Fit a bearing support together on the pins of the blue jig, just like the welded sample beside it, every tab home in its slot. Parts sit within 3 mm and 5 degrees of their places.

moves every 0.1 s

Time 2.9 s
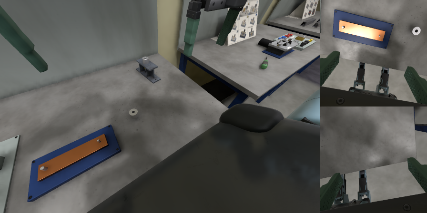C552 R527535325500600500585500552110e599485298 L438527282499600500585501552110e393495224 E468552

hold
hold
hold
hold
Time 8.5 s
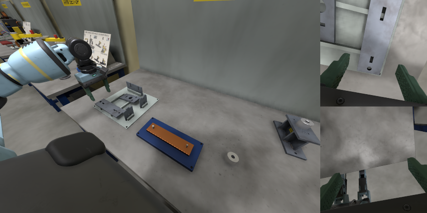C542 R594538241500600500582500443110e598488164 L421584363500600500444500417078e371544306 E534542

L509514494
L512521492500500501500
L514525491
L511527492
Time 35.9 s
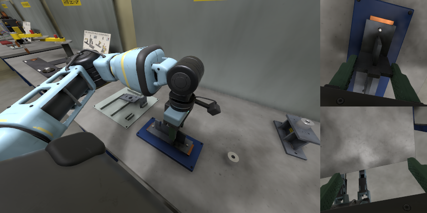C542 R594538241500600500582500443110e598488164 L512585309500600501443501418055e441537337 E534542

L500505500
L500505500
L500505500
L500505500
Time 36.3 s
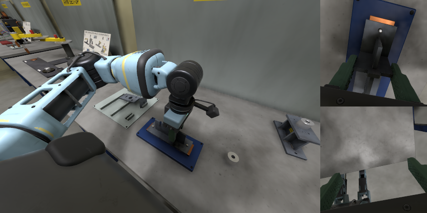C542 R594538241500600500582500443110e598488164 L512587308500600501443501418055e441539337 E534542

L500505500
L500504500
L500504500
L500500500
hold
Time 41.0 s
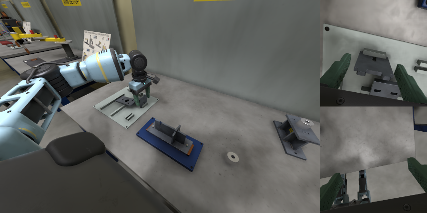C542 R594538241500600500582500443110e598488164 L473597367499600500443500418074e405546332 E534542

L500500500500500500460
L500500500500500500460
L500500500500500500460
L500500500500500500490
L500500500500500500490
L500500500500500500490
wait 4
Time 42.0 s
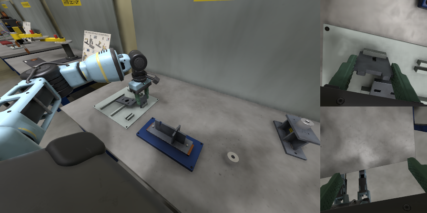C542 R594538241500600500582500443110e598488164 L473597367499600500443500418056e405546331 E534542

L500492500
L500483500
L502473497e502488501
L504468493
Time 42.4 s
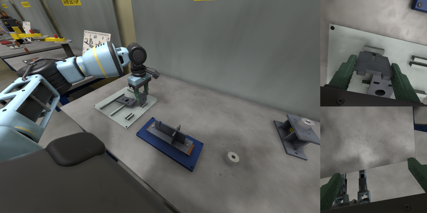C542 R594537241500600500582500443110e598487164 L474588366499600500443500418056e406543331 E534542

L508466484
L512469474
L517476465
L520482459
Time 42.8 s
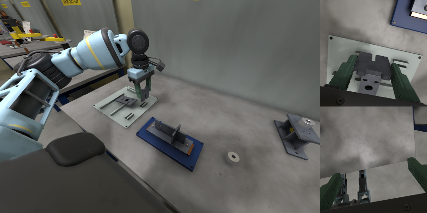C542 R594537241500600500582500443110e598487164 L480576354499600501443500418056e408539332 E534542

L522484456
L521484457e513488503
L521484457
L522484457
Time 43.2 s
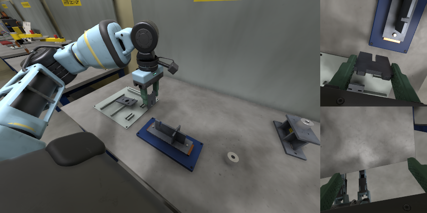C542 R594538241500600500582500443110e598487164 L489570336499600501443501418056e414535334 E534542

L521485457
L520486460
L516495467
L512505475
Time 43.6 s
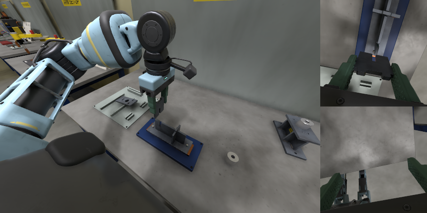C542 R594538241500600500582500443110e598488164 L497566320500600501443501418056e423532335 E534542

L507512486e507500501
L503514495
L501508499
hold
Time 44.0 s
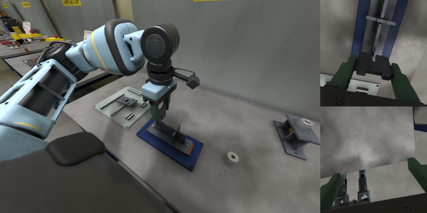C542 R594538241500600500582500443110e598488164 L498570318500600501443500418056e425532336 E534542

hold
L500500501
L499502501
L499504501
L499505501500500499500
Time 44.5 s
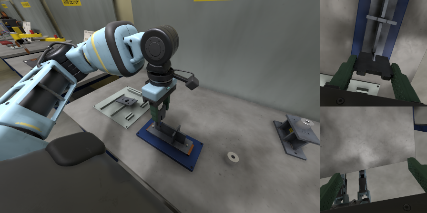C542 R594538241500600500582500443110e598488164 L498572318500600501443501418056e425533336 E534542

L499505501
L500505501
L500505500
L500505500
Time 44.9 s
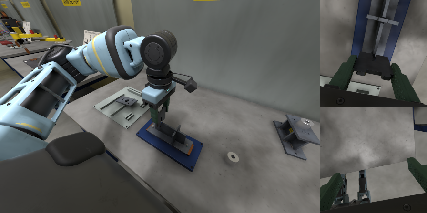C542 R594538241500600500582500443110e598488164 L498574318501600501443501418056e424534336 E534542

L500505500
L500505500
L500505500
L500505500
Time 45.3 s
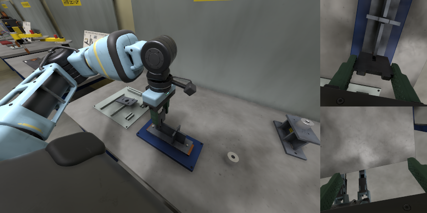C542 R594538241500600500582500443110e598488164 L498576318501600501443501418056e424536336 E534542

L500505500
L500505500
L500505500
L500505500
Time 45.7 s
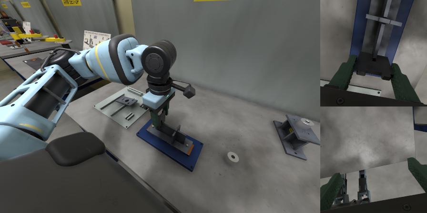C542 R594538241500600500582500443110e598488164 L498579318501600501443501418056e423537336 E534542

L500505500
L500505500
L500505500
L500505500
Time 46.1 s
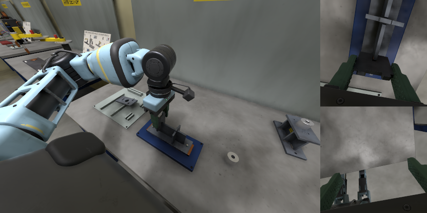C542 R594538241500600500582500443110e598488164 L498581318501600501443501418056e423538336 E534542

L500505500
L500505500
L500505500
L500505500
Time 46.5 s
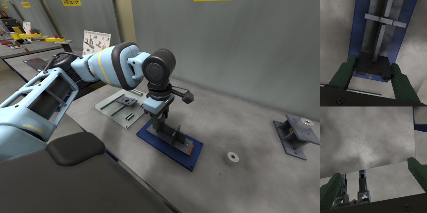C542 R594538241500600500582500443110e598488164 L498584318501600501443501418056e423539336 E534542

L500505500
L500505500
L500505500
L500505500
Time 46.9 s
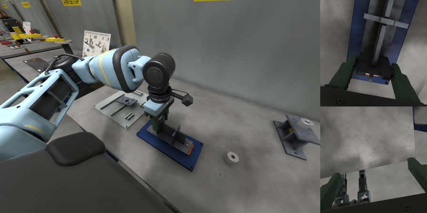C542 R594538241500600500582500443110e598488164 L498586318501600501443501418056e423540336 E534542

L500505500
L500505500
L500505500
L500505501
